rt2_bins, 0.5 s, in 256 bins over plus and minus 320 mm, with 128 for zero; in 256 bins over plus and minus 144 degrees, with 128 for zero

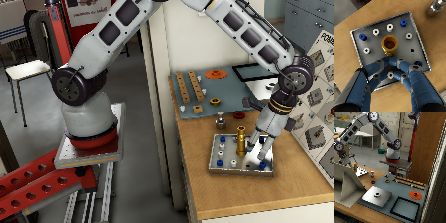R 768 -220 38, -28 20 -94, 57 82 0, 0, tips 18 -9 146, 18 4 146, -18 14 147, -18 -13 147. Base. Camera 519 -952 600, 2 87 -48, 99 -8 -11

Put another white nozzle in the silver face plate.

0 128 128 127 128 128 128 255 128 126 128 128 130 129 128 129 128 128 127 128 128 128 128
